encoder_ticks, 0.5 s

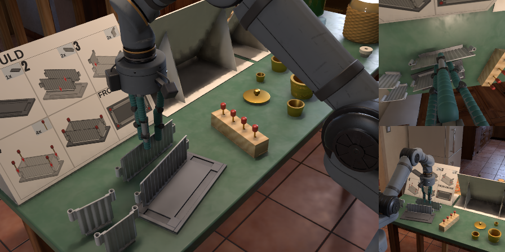R joints 18 -19 47 76 -18 67 -53, 656 -42 76, 0 0 -100, 59 -81 0, 29. Torso joints 722. Base. Camera 106 425 614, 55 -60 -58, -75 -66 -2
2250,1836,2582,2916,1840,2808,1442,29,722,0,0,2048

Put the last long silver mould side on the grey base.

2254,1832,2603,2933,1855,2760,1458,29,722,0,0,2048
